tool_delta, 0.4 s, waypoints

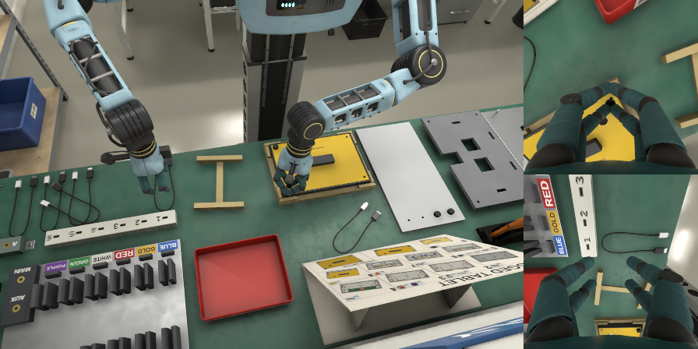R -228 691 393, 0 100 1, -21 -1 98, 42, tips 19 -30 131, 19 29 131, -19 29 131, -19 -29 131. L 107 744 411, -6 98 -19, -95 0 31, 0, tips 19 3 130, 19 -5 131, -19 -8 131, -19 7 131. Base. Camera 1631, 4 86 51, 100 -5 0

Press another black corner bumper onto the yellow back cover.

R499500500500500501501t500500499i500501500m500501500r500500500 L498502511500501500500t500471479i500542462m500543462r500457462 B500500500
